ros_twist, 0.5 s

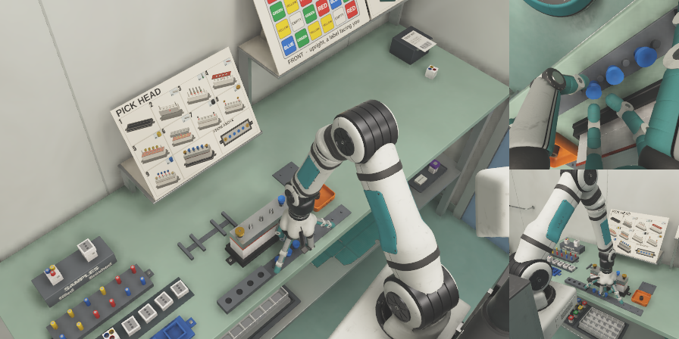R 447 -120 37, 0 0 -100, 99 -14 0, 32, tips 0 -24 147, 112 -37 129, 14 20 146, -15 20 146, -113 -37 129. Camera -5 597 1409, 41 -48 -78, -76 -65 0

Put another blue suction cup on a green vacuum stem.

twist: {linear: {x: 0.000, y: -0.001, z: -0.013}, angular: {x: 0.00, y: 0.00, z: 0.00}}
gripper: {position: 0.003}
thumb: {thumb_x: 0.000, thumb_y: 0.017, thumb_z: -0.002}
index: {index_x: 0.000, index_y: 0.000, index_z: 0.000}
middle: {middle_x: -0.011, middle_y: -0.012, middle_z: -0.001}
ring: {ring_x: 0.010, ring_y: -0.013, ring_z: 0.001}
little: {little_x: 0.000, little_y: 0.000, little_z: 0.000}
